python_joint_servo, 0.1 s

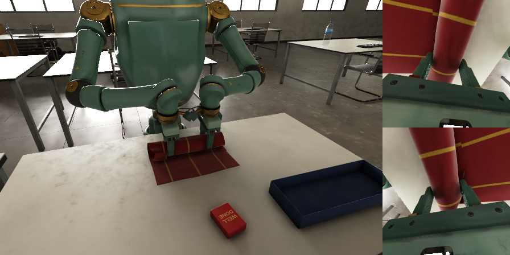R joints 54 19 -67 95 102 -126 21, 407 -67 37, -16 0 -99, 99 0 -16, 56. L joints 53 20 -66 96 102 -127 20, 408 74 38, -16 0 -99, -99 0 16, 55. Torso joints 303. Base. Camera 1029 -187 461, -83 27 -48, 31 95 0
right.servo_j([0.941, 0.336, -1.174, 1.666, 1.773, -2.195, 0.359])
right.gripper.move(0.056)
left.servo_j([0.930, 0.349, -1.153, 1.675, 1.779, -2.215, 0.352])
left.gripper.move(0.055)
torso.move(0.303)
base.move(0.000, 0.000, 0.000)

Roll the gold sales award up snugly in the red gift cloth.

right.servo_j([0.987, 0.304, -1.183, 1.538, 1.931, -2.230, 0.330])
right.gripper.move(0.053)
left.servo_j([0.978, 0.316, -1.165, 1.546, 1.938, -2.251, 0.327])
left.gripper.move(0.052)
